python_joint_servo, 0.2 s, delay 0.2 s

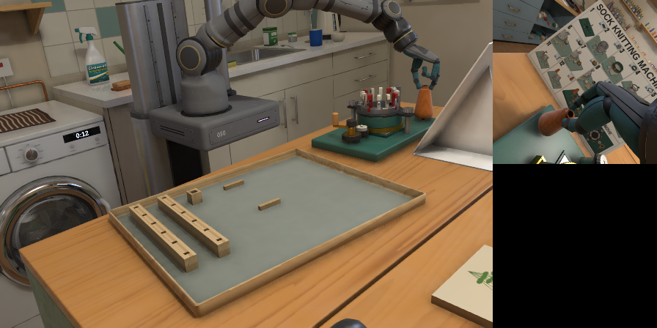R joints -24 53 40 68 -70 50 67, 510 411 983, 1 0 -100, 97 26 1, 10, tips 13 22 104, 13 54 106, 6 37 53. Torso joints 589. Base. Camera 1102 -728 1264, -72 59 -36, 66 75 -9
arm.servo_j([-0.416, 0.923, 0.696, 1.185, -1.217, 0.864, 1.175])
arm.gripper.move(0.010)
arm.move_thumb(0.013, 0.022, 0.104)
arm.move_index(0.013, 0.054, 0.106)
arm.move_middle(0.006, 0.037, 0.053)
torso.move(0.589)
base.move(0.000, 0.000, 0.000)

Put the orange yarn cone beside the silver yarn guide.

arm.servo_j([-0.422, 0.937, 0.681, 1.191, -1.231, 0.845, 1.194])
arm.gripper.move(0.000)
arm.move_thumb(0.014, 0.031, 0.102)
arm.move_index(0.014, 0.045, 0.104)
arm.move_middle(0.005, 0.037, 0.053)
